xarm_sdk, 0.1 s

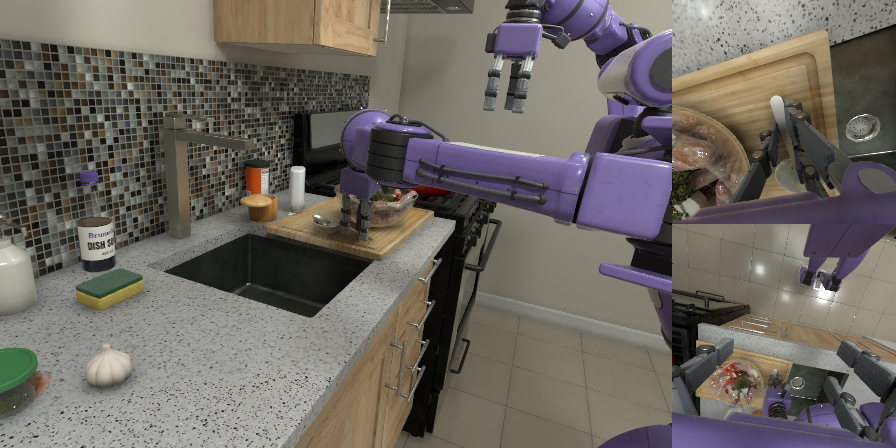R 344 -230 1274, 0 0 -100, 0 100 0, 128. L 650 -212 953, 7 -14 -99, 8 99 -13, 14. Camera 260 780 1313, 39 -86 -31, -90 -43 6
right.set_servo_cartesian([343.6, -229.6, 1274.5, 180.0, 0.0, 179.9])
right.set_gripper_position(850)
left.set_servo_cartesian([649.9, -212.3, 953.4, -172.4, 4.8, 175.8])
left.set_gripper_position(93)

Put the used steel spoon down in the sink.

right.set_servo_cartesian([343.6, -229.5, 1274.5, 180.0, 0.0, 179.9])
left.set_servo_cartesian([649.9, -211.3, 961.4, -172.4, 4.8, 175.8])
left.set_gripper_position(2)
